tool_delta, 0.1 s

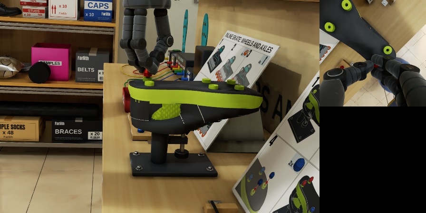R -12 139 858, 9 99 -5, -68 2 -73, 0, tips 0 -9 176, 15 6 177, -15 7 177. Base. Camera 359, 2 26 97, 100 -7 0

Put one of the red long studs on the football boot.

R501500500499500541500t500504498i500499500m500500500 B500500500
